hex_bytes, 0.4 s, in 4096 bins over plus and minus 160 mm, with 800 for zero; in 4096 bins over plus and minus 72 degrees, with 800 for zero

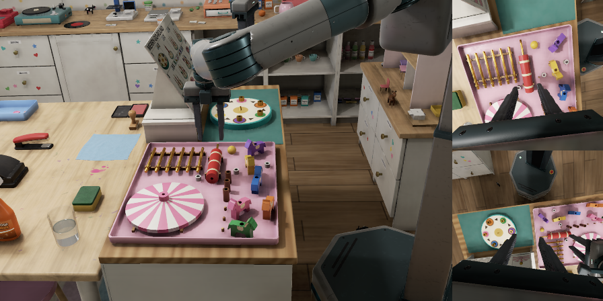R 44 479 1443, 1 100 0, -33 0 -94, 60. L -79 664 1232, 1 100 0, 100 -1 -10, 52. Base. Camera 1570, -3 50 86, 100 5 0

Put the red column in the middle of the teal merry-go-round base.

8027FA7FF8008008008807F68109C87FD7F17F1989800800800
